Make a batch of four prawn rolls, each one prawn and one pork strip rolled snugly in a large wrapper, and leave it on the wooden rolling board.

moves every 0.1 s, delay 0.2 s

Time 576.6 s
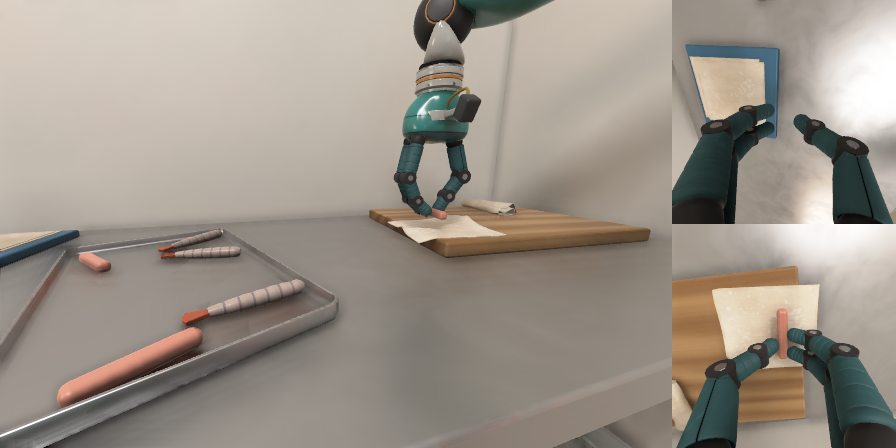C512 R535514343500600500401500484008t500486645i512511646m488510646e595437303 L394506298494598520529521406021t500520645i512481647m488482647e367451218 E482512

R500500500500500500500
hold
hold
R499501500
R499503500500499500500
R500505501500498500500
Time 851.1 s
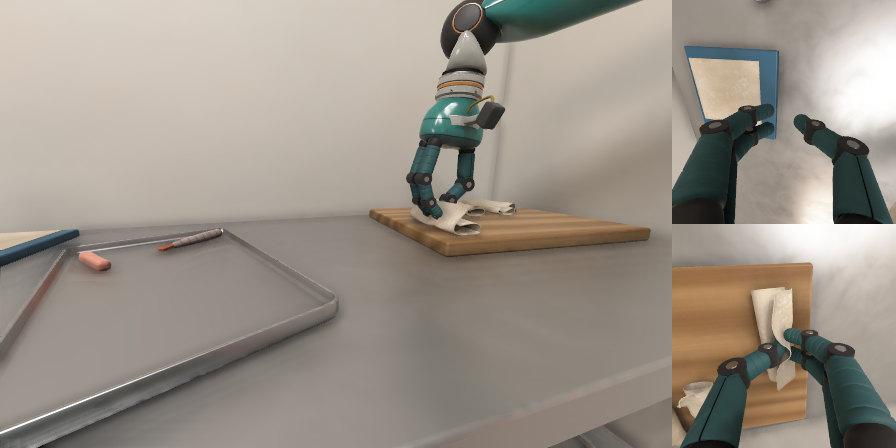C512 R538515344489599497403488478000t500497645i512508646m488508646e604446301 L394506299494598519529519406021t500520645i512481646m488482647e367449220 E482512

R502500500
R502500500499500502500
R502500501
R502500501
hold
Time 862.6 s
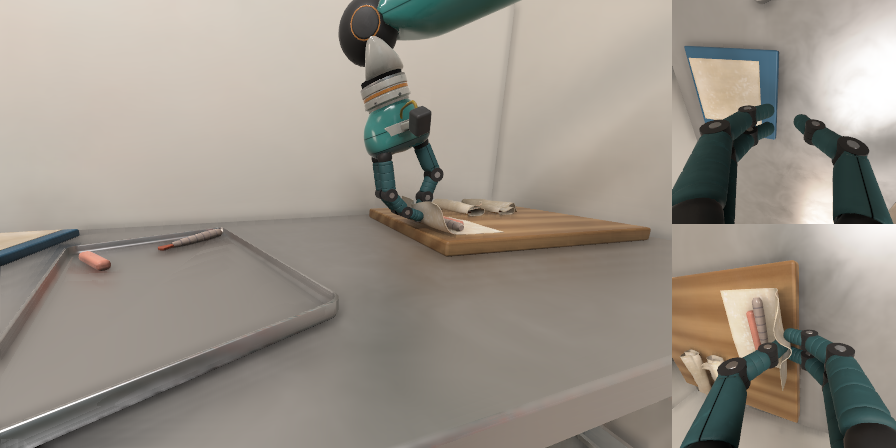C512 R529516342538592508410539481000t500497645i512508646m488508646e573441314 L394506299494598519529519406021t500520645i512481646m488482647e367449220 E482512

R498504499501500495500
R499502500
R500501500
R500501500500500500500
hold
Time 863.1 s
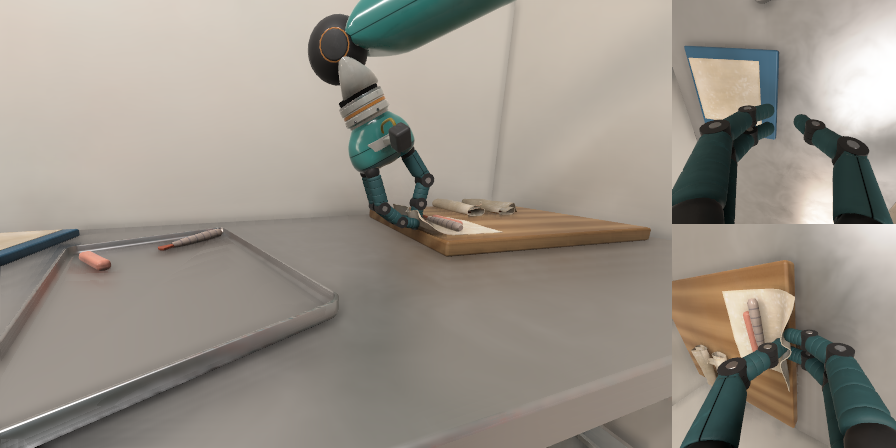C512 R528518342547588510414548482000t500497645i512508646m488508646e567442316 L395506299494598519529519406021t500520645i512481646m488482647e367449220 E482512

Rm500497499
Rt500497500i500502500m500502500
R500501499t500487501i500510501m500510501
R498501499t500480501i500516501m500515501
R496501499t500482501i500517501m500517501e495497500
R495501500
R495499499i500505500m500505500
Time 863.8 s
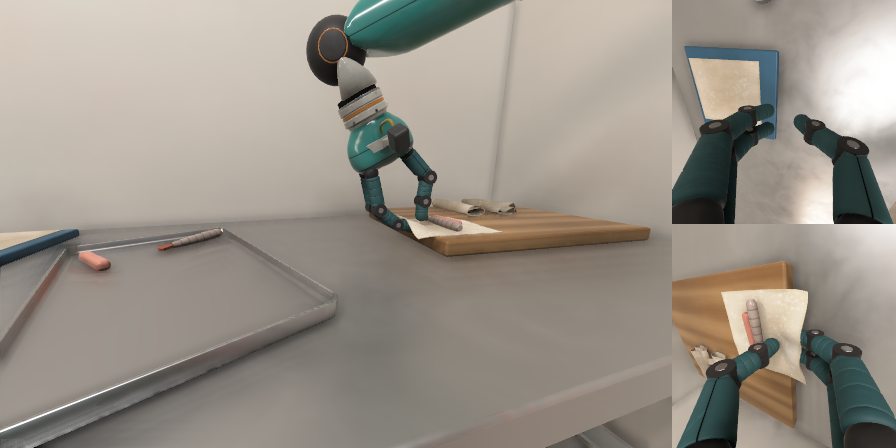C512 R527518342547588510414548482022t500480646i512520647m488519647e566441316 L394506299494598519529519406021t500520645i512481646m488482647e367449220 E482512

R494500498i500501500m500501500
R492499499500500501500
R492497499500500503500
R494494500499500504500
R498491500499500505500
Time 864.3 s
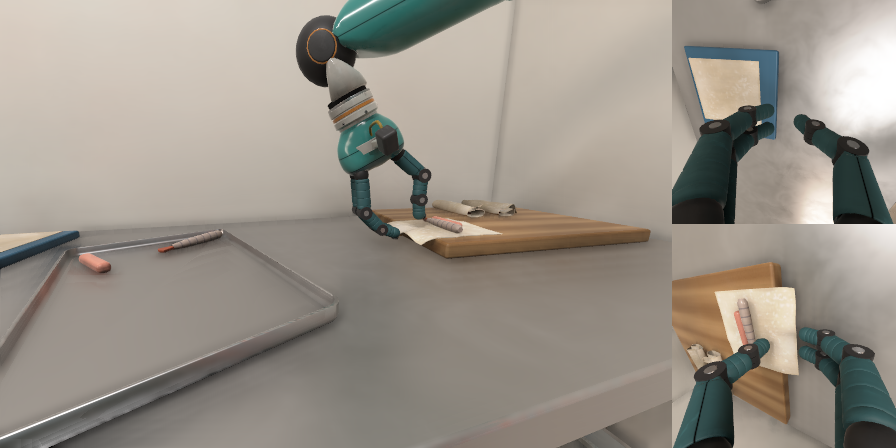C512 R523518341545589510413547482032t500475646i512524647m488524647e564442316 L394506299494598519529519406021t500520645i512481646m488482647e367449220 E482512

R501491500499500506500
R504491501498500507500
R506492501498500507500
R508494501498500507500
R509496501499500508500
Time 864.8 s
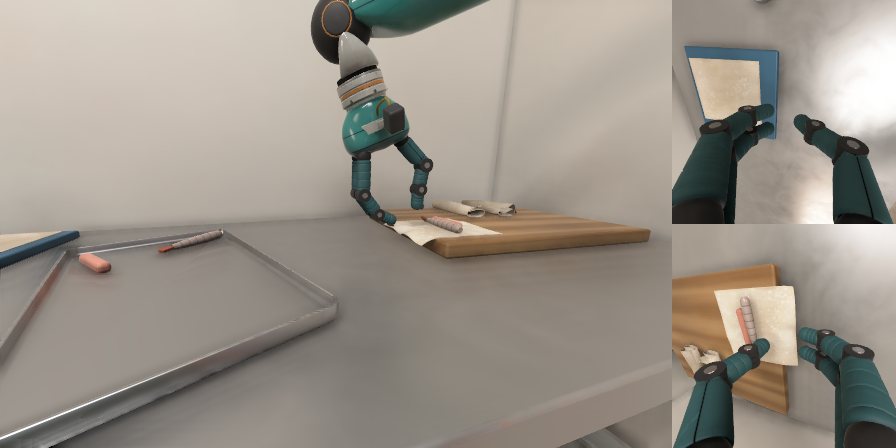C512 R524514341535593507409536481032t500475646i512524647m488524647e572440314 L394506299494598519529519406021t500520645i512481646m488482647e367449220 E482512

R509497502499500508500
R510498503498500508500
R510498503498500507500
R510498503498500507500
R510498502498500507500
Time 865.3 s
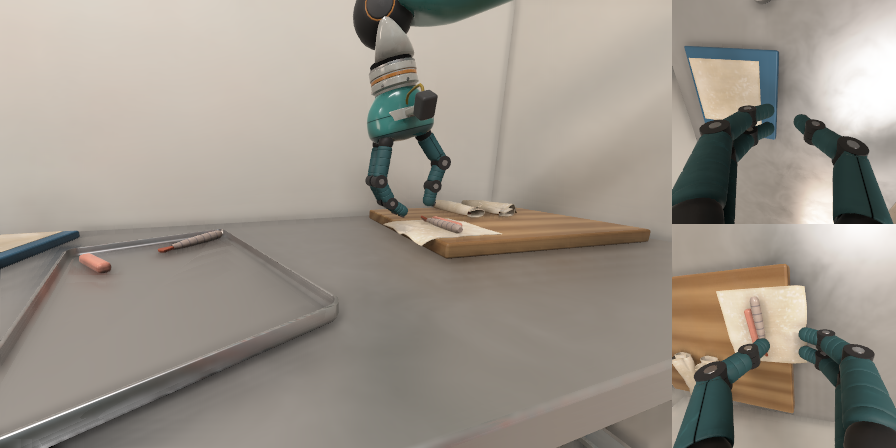C512 R528512343521598505404521480032t500475646i512524647m488524647e584441311 L394506299494598519529519406021t500520645i512481646m488482647e367449220 E482512

R510498502499500506500
R510499502499500505500
R510499501499500505500
R508500501499500504500
R506500501499500503500
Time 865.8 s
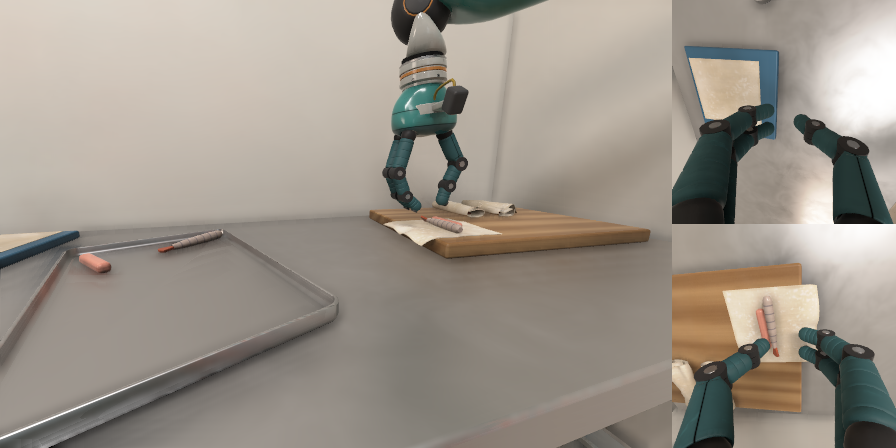C512 R534511343509600502403510479032t500475646i512524647m488524647e593442307 L394506299494598519529519406021t500520645i512481646m488482647e367449220 E482512

hold
hold
hold
R502500500500500501500
R504500500500499502500
R507502501499498502500
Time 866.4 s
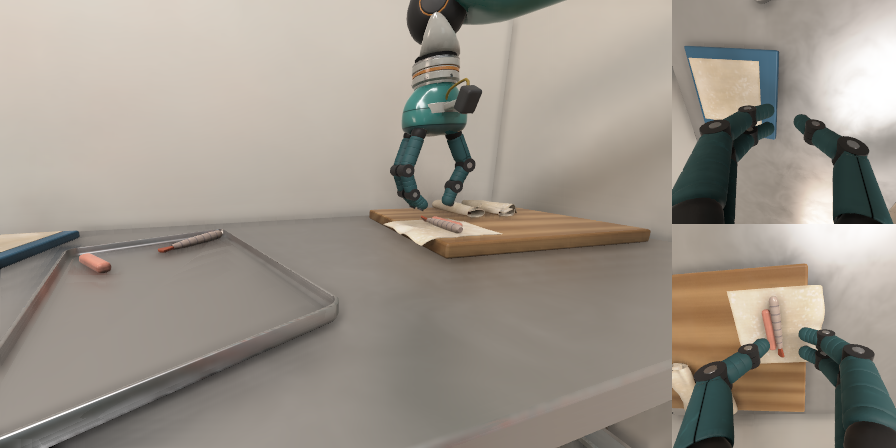C512 R535511344507600501402507479032t500475646i512524647m488524647e595443306 L394506299494598519529519406021t500520645i512481646m488482647e367449220 E482512

R508504501499498503500
R507506501500498503500
R505507500500498502500
R504507499499498502500e504500497
R503508499
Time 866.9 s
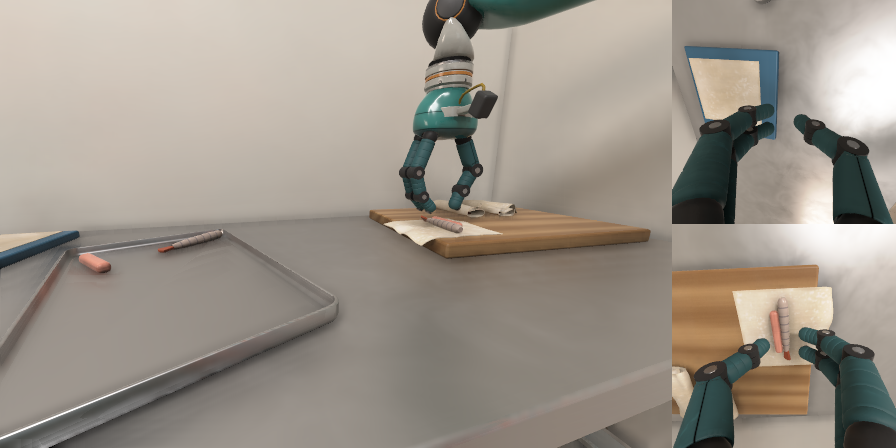C512 R539513344502600501403502476032t500475646i512524647m488524647e600445303 L395506299494598519529519406021t500520645i512481646m488482647e367449220 E482512

R501508500
R500508500
R500507499
R500505499
hold
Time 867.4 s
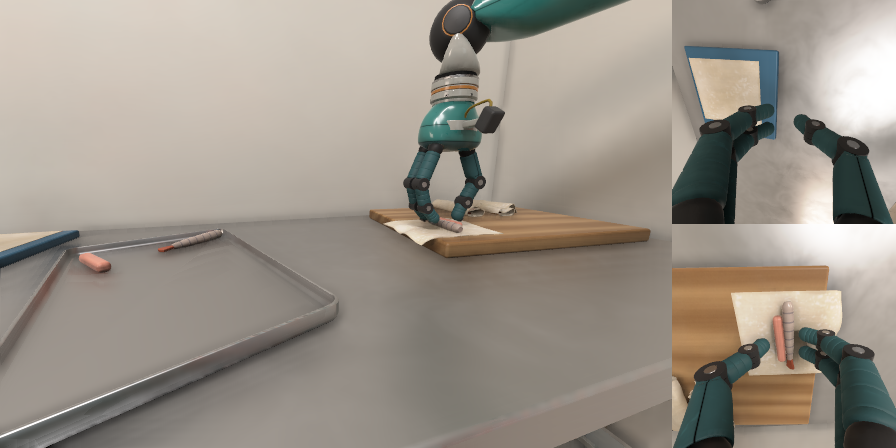C512 R539517344500600500403500475032t500475646i512524647m488524647e600445303 L394506299494598519529519406021t500520645i512481646m488482647e367449220 E482512

R500501500
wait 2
Rt500505500i500495500m500495500
hold
Rt500505500i500495500m500495500
Rt500503499i500498499m500498499
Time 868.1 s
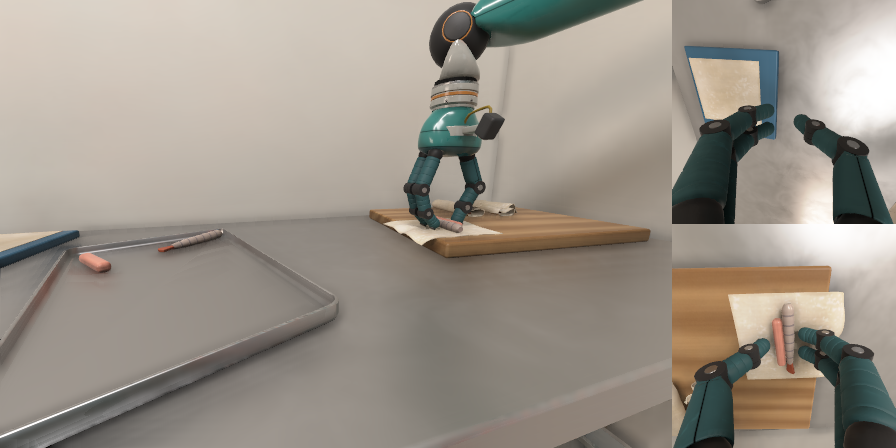C512 R540518344500600500403500475026t500478646i512522647m488521647e601445303 L394506299494598519529519406021t500520645i512481646m488482647e367449220 E482512

Rt500503499i500498499m500498499
Rt500503499m500499500
Ri500499500
hold
hold
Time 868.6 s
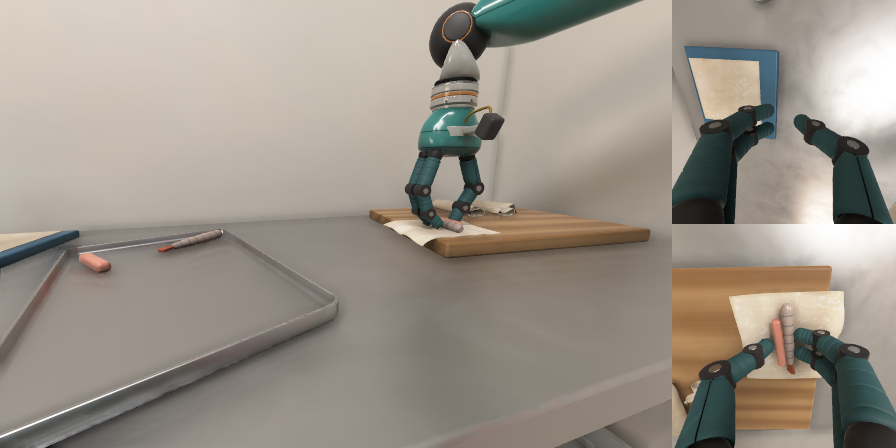C512 R540518344500600500403500475020t500481645i512519646m488519646e601445303 L394506299494598519529519406021t500520645i512481646m488482647e367449220 E482512

R499500501
hold
R498500500500501500500i500499500
R496500500
R496500500500502500500
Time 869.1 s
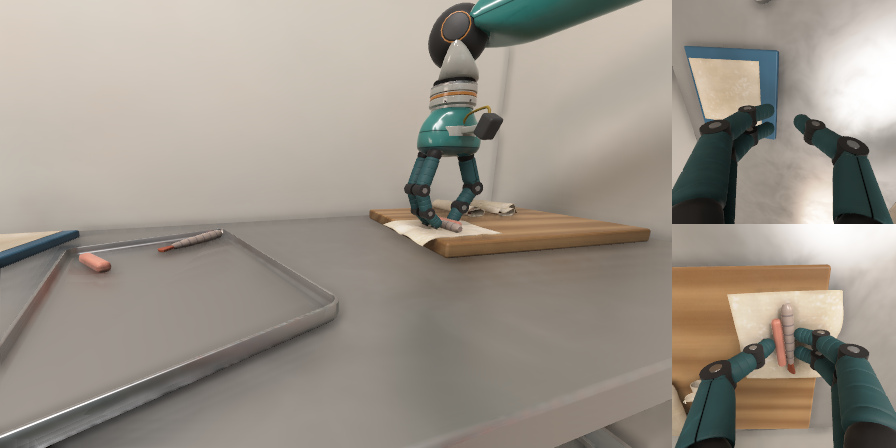C512 R539518344500600500403500475020t500481645i512519646m488519646e600445303 L394506299494598519529519406021t500520645i512481646m488482647e367449220 E482512

R497501500t500499500
R498501500500501500500m500499500
R498501500
Rt500500501i500499501
hold
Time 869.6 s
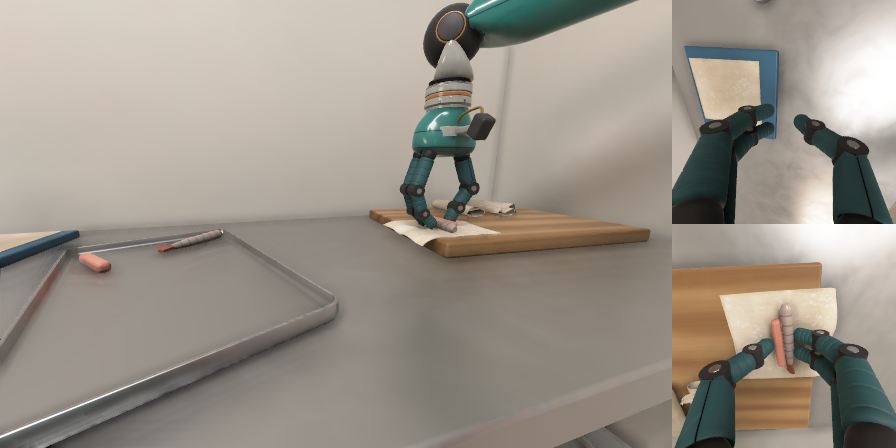C512 R537518344500600500403500477021t500480645i512518646m488518646e599445304 L394506299494598519529519406021t500520645i512481646m488482647e367449220 E482512

hold
R500501500t500501500
Rt500497500i500504500m500504500
Rt500496500i500506500m500505500
Rt500496500i500507500m500504500
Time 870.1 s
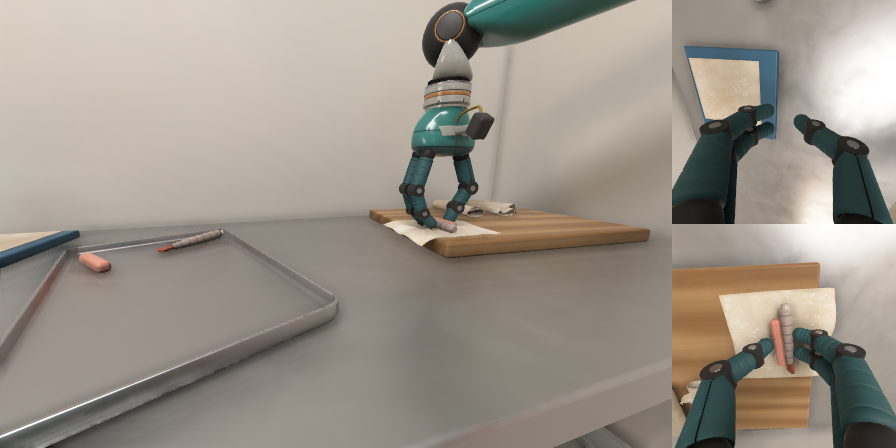C512 R537518344500600500403500477021t500480646i512518647m488518646e599445304 L394506299494598519529519406021t500520645i512481646m488482647e367449220 E482512

Rt500496500i500506500
hold
R500500500t500497500
R500499500
R500496500
R500492500t500501500i500499500
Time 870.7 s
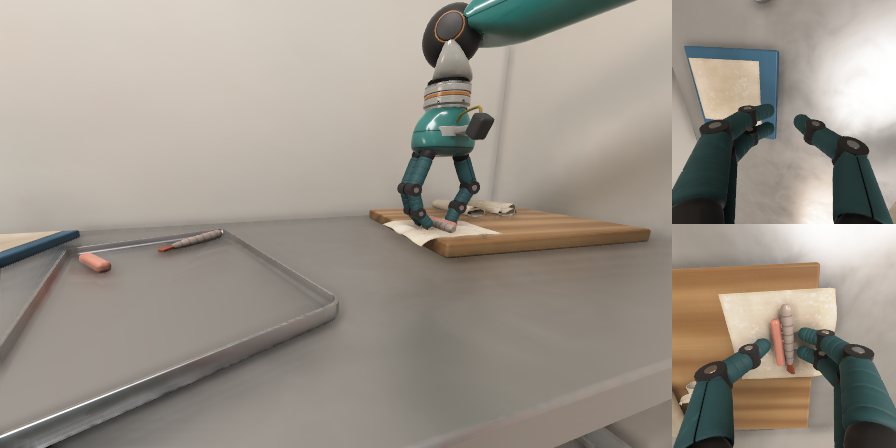C512 R537518344500600500403500477031t500475646i512524647m488522646e599445304 L394506299494598519529519406021t500520645i512481646m488482647e367449220 E482512

R498490500501500498500i500498500
R496489501502501494500t500502500
R492491500502500490500
R489493499502500489500
R492496499502500493500
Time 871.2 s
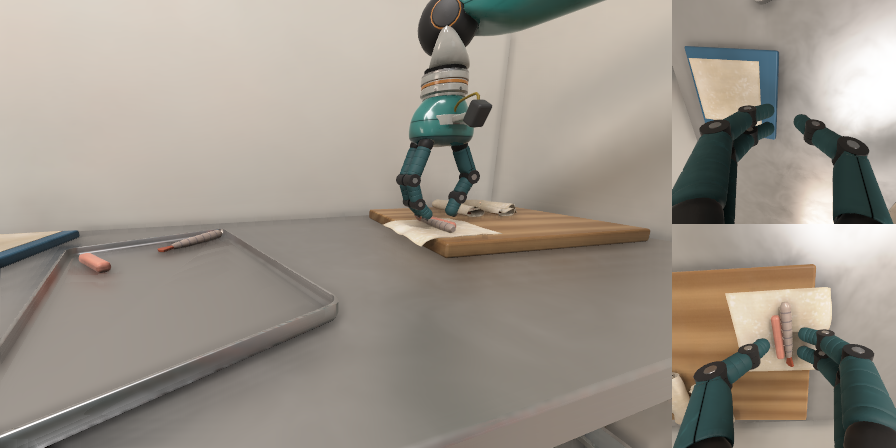C512 R536514344506600502403507478029t500476646i512523647m488522646e595443306 L394506299494598519529519406021t500520645i512481646m488482647e367449220 E482512

hold
hold
hold
hold
R498500499500500499500t500504500i500496500m500496500
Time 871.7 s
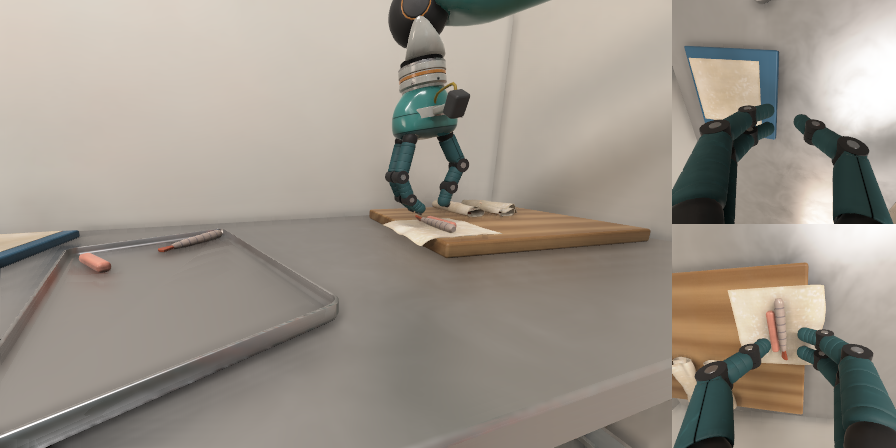C512 R534512343515599504404515478029t500476646i512523647m488522646e591442308 L395506299494598519529519406021t500520645i512481646m488482647e367449220 E482512

R497501499500500497500t500504499i500497499m500498499
R494501498501500495500t500512496i500491497m500491497e488495504
R493501498502500495500t500503499i500498499m500498499
R492501499501500494500t500509497i500493498m500493498
R492501499501500494500t500498501i500502501m500502501
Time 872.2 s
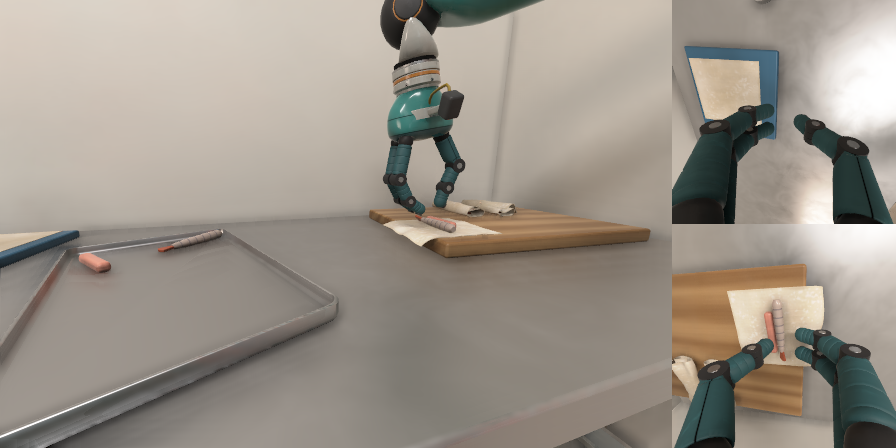C512 R532512343520598505405520478016t500484644i512517645m488517645e586441309 L394506299494598519529519406021t500520645i512481646m488482647e367449220 E482512

R491501499502500494500t500504499i500497500m500497500
R491502499502500494500t500494503i500503502m500504502
R492502499501500493500
R493502499501500493500
R493503499502500493500
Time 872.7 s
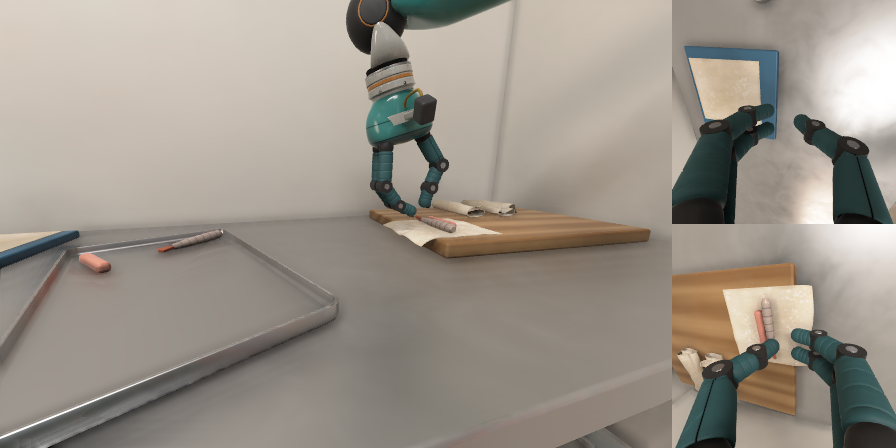C512 R528513342531595507408532479015t500485644i512516646m488516646e576440313 L394506299494598519529519406021t500520645i512481646m488482647e367449220 E482512

R493504498502500494500
R494505498502499494500
R494506499501500494500
R494506499501500494500
R495506499501500495500
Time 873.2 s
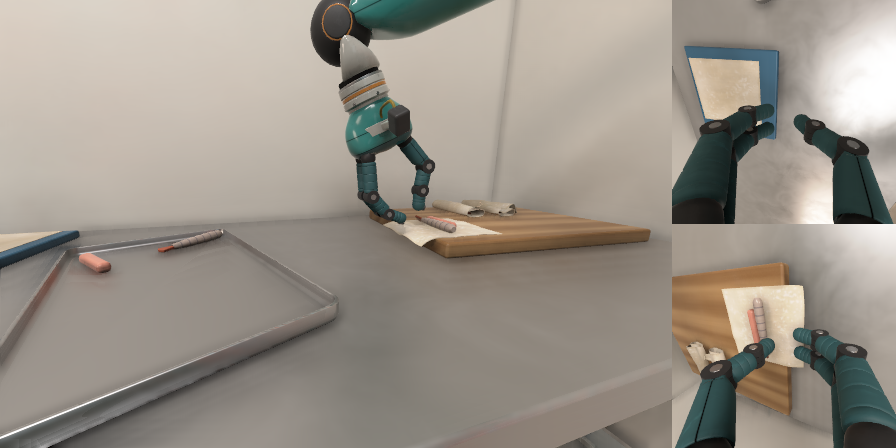C512 R524515342543590511413544479020t500481646i512518646m488518646e567441315 L394506299494598519529519406021t500520645i512481646m488482647e367449220 E482512

R496506499501500496500
R498506499501500496500
R499506499501500497500e491501501
R500507500
R502506500
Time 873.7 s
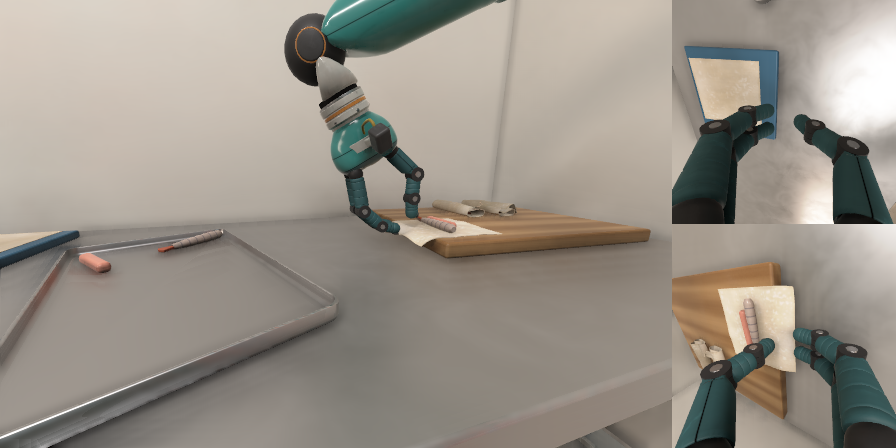C512 R522518341550586512417552480020t500481646i512518646m488519646e561443316 L394506299494598519529519406021t500520645i512481646m488482647e367449220 E482512

R504505500
R506503501
R508502502
R507501502
R504500502
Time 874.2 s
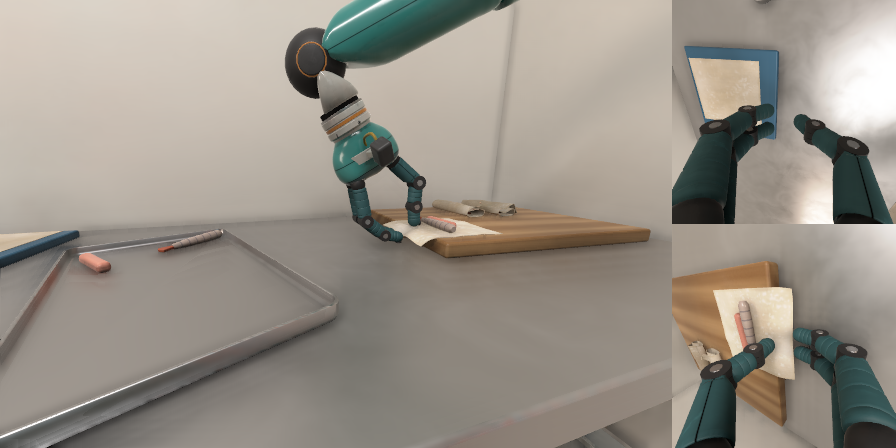C512 R524521341551585512417553481020t500481646i512518646m488519646e561443317 L394506299494598519529519406021t500520645i512481646m488482647e367449220 E482512

R502500501
hold
hold
R498500500
R497500500500500502500
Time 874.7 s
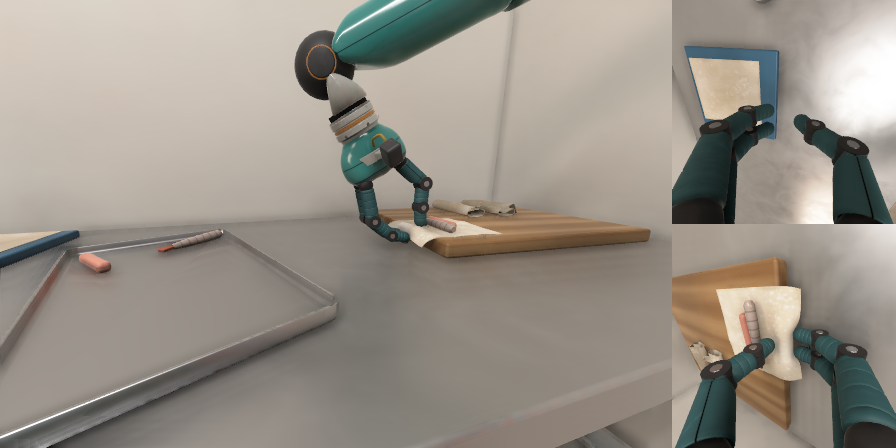C512 R526521342551585512417552481020t500481646i512518646m488519646e563443317 L394506299494598519529519406021t500520645i512481646m488482647e367449220 E482512

R496500499499500504500
R497500499498500506500
R498500499498500507500
R499501500499500507500
R500502501499500506500
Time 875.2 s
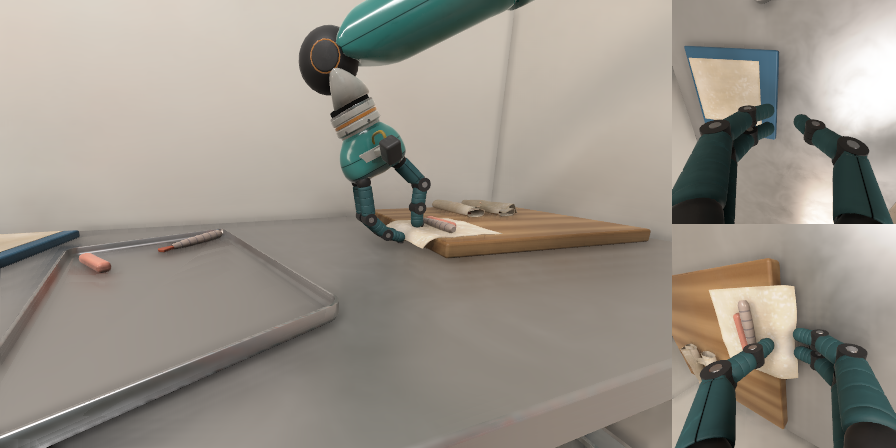C512 R524521342544589510413545480021t500480646i512518646m488519646e566444316 L395506299494598519529519406021t500520645i512481646m488482647e367449220 E482512

R500502501498500504500t500501499
R500503501499500503500t500502499
hold
Rt500503499
Rt500502499
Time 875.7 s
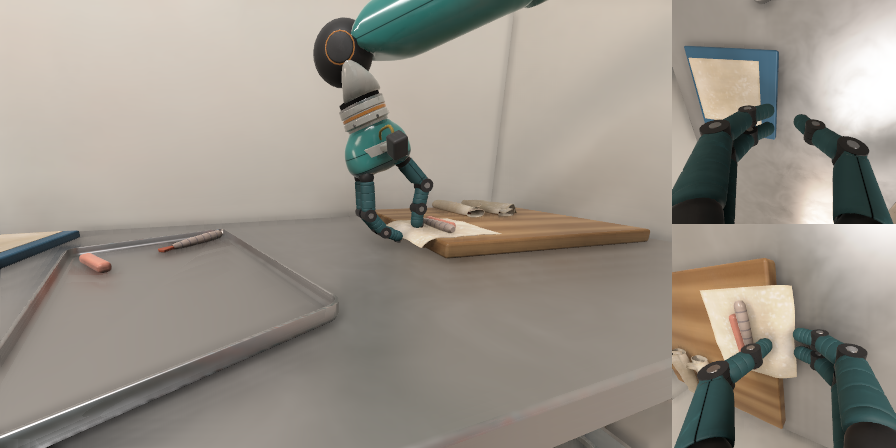C512 R524521342538592509410539479023t500478645i512518646m488519646e570444316 L394506299494598519529519406021t500520645i512481646m488482647e367449220 E482512

Rt500505498i500497499m500497499
Rt500508498i500495499m500495499
Rt500511497i500492498m500493498
R501503500t500511497i500494498m500494498
R501503500
R501503500t500506499i500499500m500499500
R502503500t500503499i500502501m500502501
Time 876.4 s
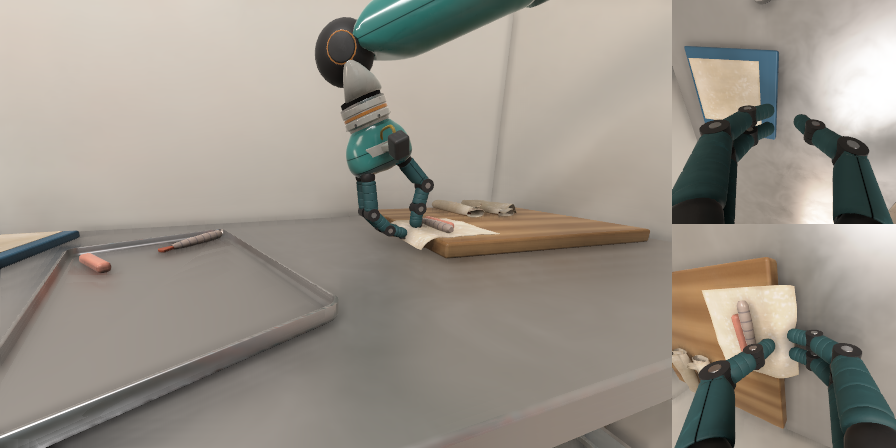C512 R525521342538592509410539479012t500482644i512511645m488512644e570444316 L394506299494598519529519406021t500520645i512481646m488482647e367449220 E482512

R503503500t500502500i500503501
R504503501t500501500i500503501m500503501
R504503501t500500501
R504504501t500498501i500502501m500502501
Rm500502501
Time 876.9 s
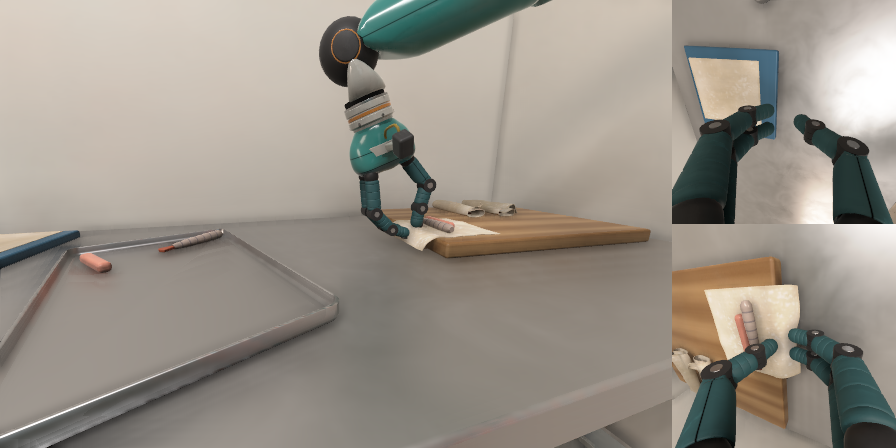C512 R526521342538592509410539479011t500485644i512513645m488514645e571444315 L394506299494598519529519406021t500520645i512481646m488482647e367449220 E482512

hold
Rt500497502
hold
R502504500499500499500
R501504500500500496500e491498501
R500503500501500493500
R498502499502500492500
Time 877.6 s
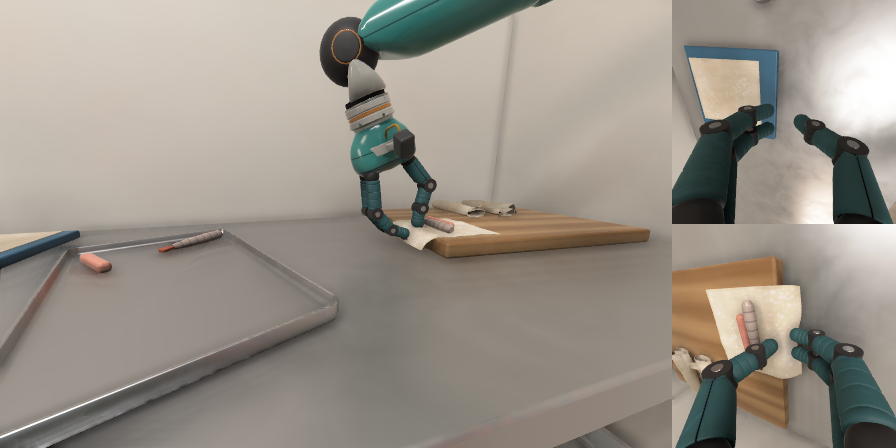C512 R526521342539592509411540479013t500485644i512514646m488516646e571444316 L394506299494598519529519406021t500520645i512481646m488482647e367449220 E482512

R497502499502500493500
R497501500502500494500
R498501500501500496500
R499500500500500498500
R499500500500500499500
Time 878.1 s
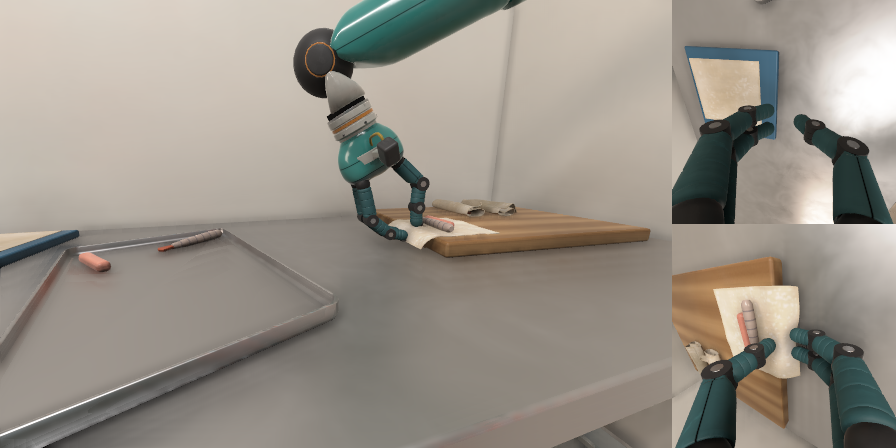C512 R525521342551585512417552480016t500482645i512514646m488516646e562443317 L394506299494598519529519406021t500520645i512481646m488482647e367449220 E482512

hold
hold
hold
R500498500
R500494500500500501500i500502500m500501500
R501491500499500503500t500499500i500503500m500502500
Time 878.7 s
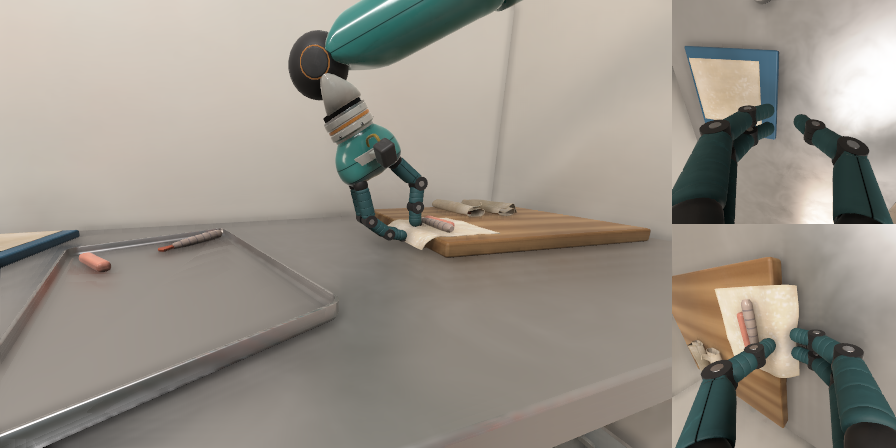C512 R524521342551585512417553480016t500482645i512514646m488516646e561443317 L394506299494598519529519406021t500520645i512481646m488482647e367449220 E482512

R503489500499500505500
R505488500499500506500
R506488501498500507500
R509490502498500508500
R511493503498500508500
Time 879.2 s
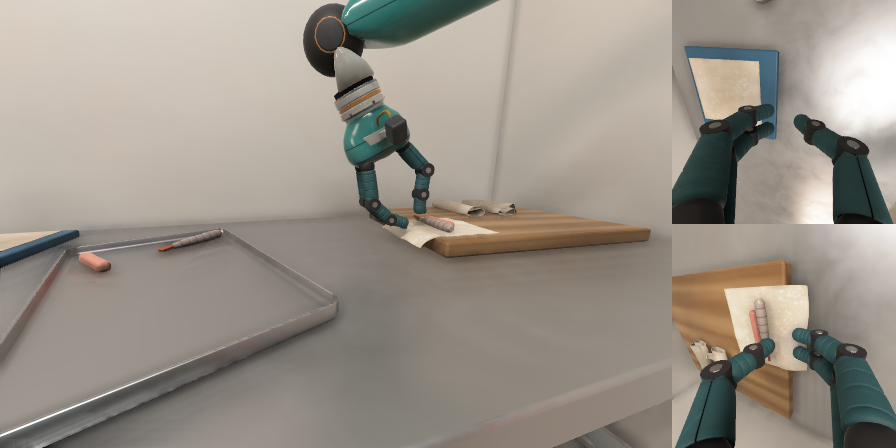C512 R526516342544589511413546480019t500481645i512517646m488517646e567441315 L394506299494598519529519406021t500520645i512481646m488482647e367449220 E482512

R512495503498500507500
R513496503498500506500
R513498503498500506500
R513499503499500507500
R514500503499500506500e520499491
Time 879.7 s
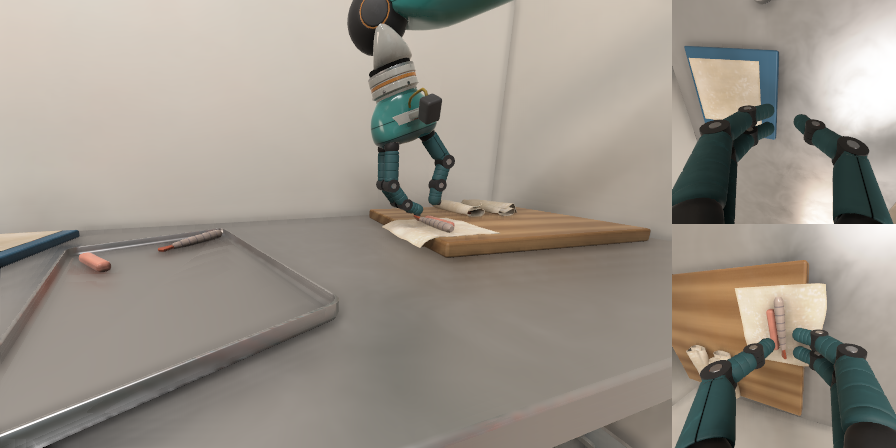C512 R533512344530595507408531478019t500481645i512517646m488518646e582440311 L394506299494598519529519406021t500520645i512481646m488482647e367449220 E482512

R514500503498500506500
R513500503498500505500 L500500500
R513500503499500505500
R513501503499500505500
R513501502499500504500
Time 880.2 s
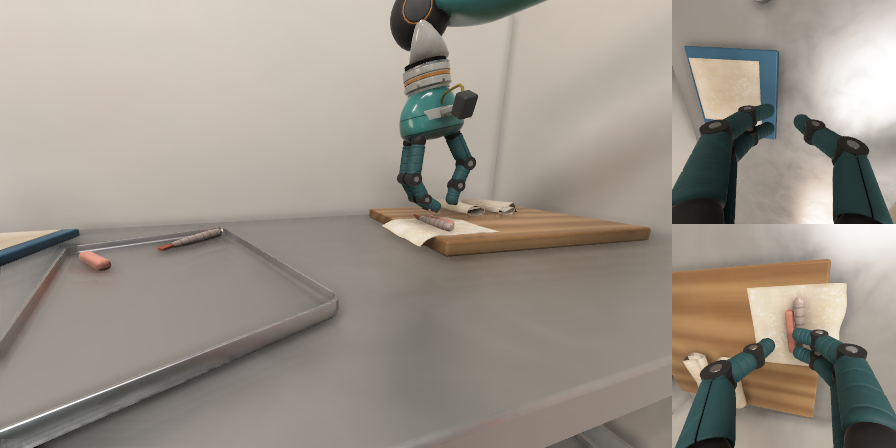C511 R539508349520598505405521477019t500481645i512517646m488518646e591437312 L395502302494598519529519406021t500520645i512481646m488482647e368445223 E482512

R513501503499500504500
R513502503499500503500
R512505502499500502500
R510508502500500502500
R507508501
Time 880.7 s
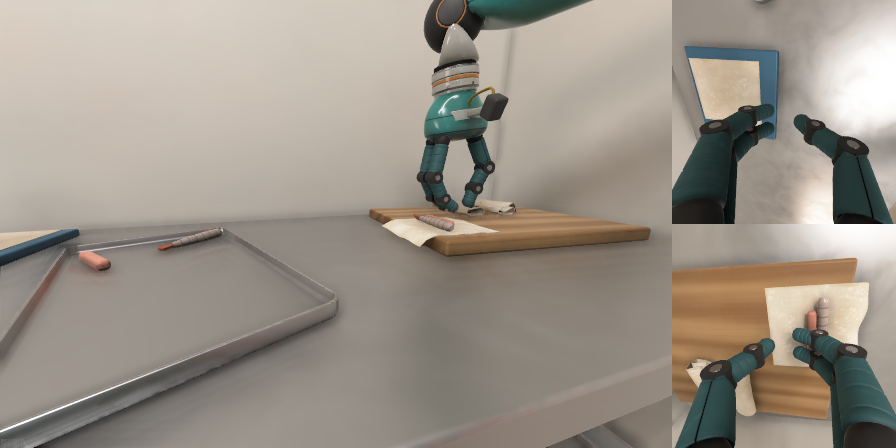C512 R547513347513599503404513477019t500481645i512517646m488518646e600443303 L394506299494598519529519406021t500520645i512481646m488482647e367449220 E482512

R503506500
R500504500
hold
hold
hold
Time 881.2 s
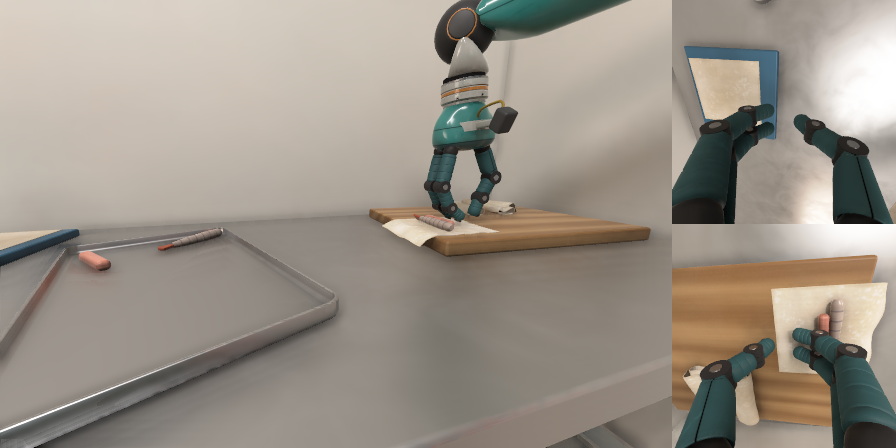C512 R548516347512599503403512477019t500481645i512517646m488518646e601444302 L394506299494598519529519406021t500520645i512481646m488482647e367449220 E482512

R501502500
R501504500
R501504500
R501503500
hold
R501502500i500501501
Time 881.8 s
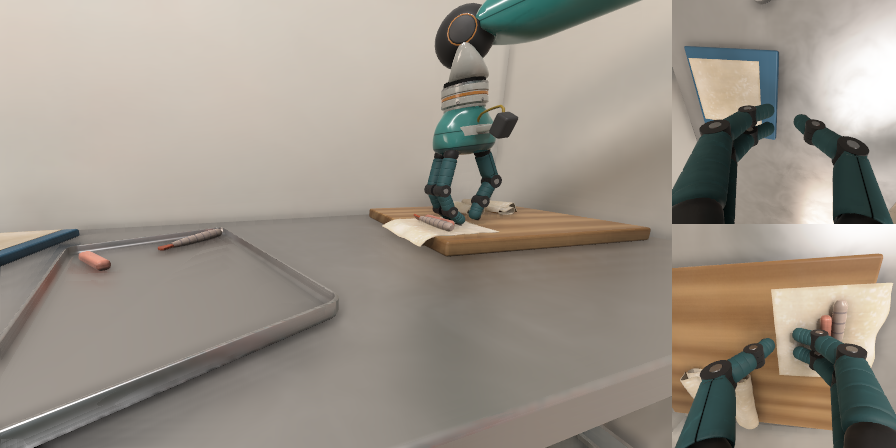C512 R549517347512599503403512477019t500481645i512517646m488518646e601445302 L394506299494598519529519406021t500520645i512481646m488482647e367449220 E482512

R502502501m500501501
R504502501499501500500
R505502501
R505503501
R505503501
R506503501
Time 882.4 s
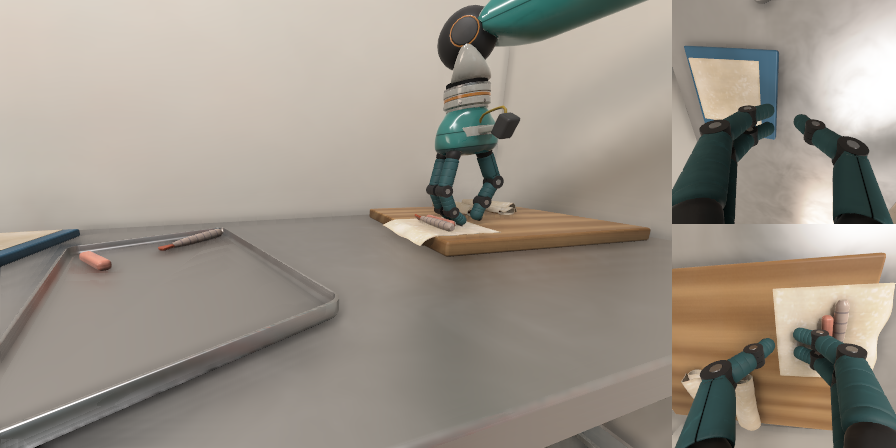C512 R550517347511599503403511478020t500481645i512518647m488518647e602445302 L394506299494598519529519406021t500520645i512481646m488482647e367449220 E482512

R506503501
R506503501
R505503501
R505503501
hold
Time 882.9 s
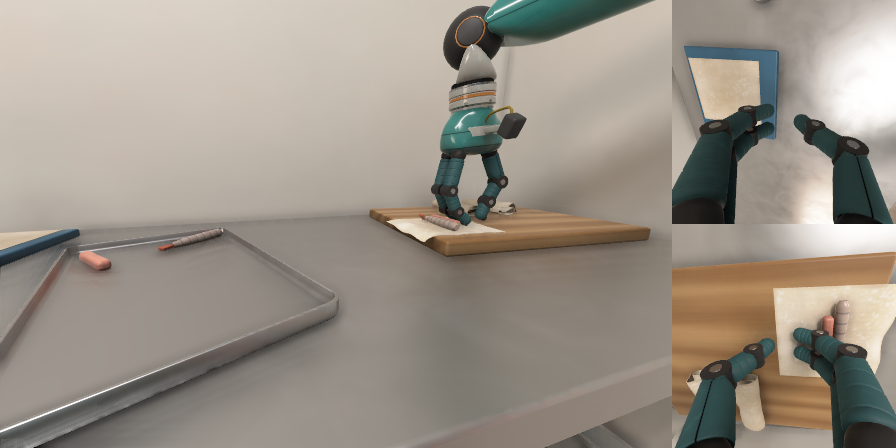C512 R552517348511599503403511478020t500481645i512518647m488518647e603445301 L394506299494598519529519406021t500520645i512481646m488482647e367449220 E482512

hold
hold
R502500500
R501496499m500499500e499495499
R498492499m500499500
R494490499
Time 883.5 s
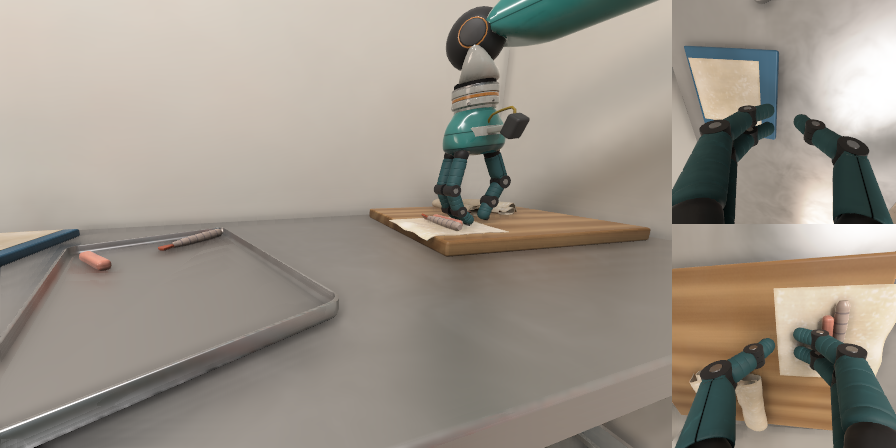C512 R553517348511599502403512478020t500481645i512518647m488519647e604444301 L395506299494598519529519406021t500520645i512481646m488482647e367449220 E482512

R491492498
R488493499
R487495498
R486497497
R486498497501500499500
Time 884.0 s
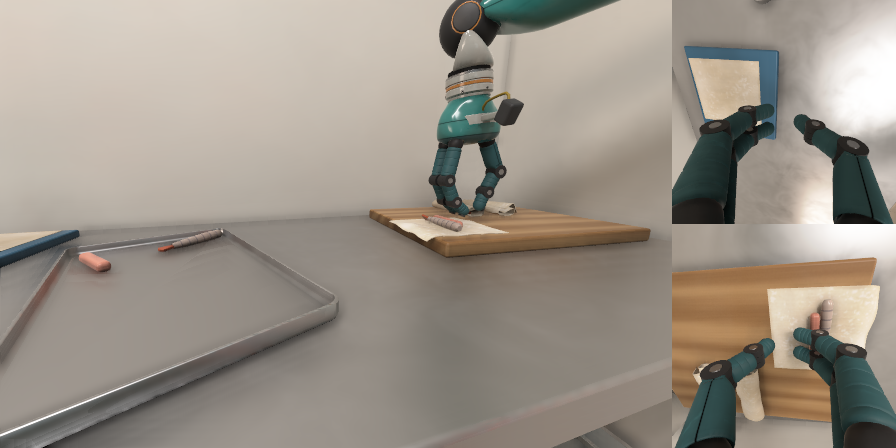C512 R549513347512599502403512478020t500481645i512518647m488518647e601443302 L395506299494598519529519406021t500520645i512481646m488482647e367449220 E482512

R486498497
R486498497500500499500
R486499498500501499500
R487500498500501498500
R488500497500500498500
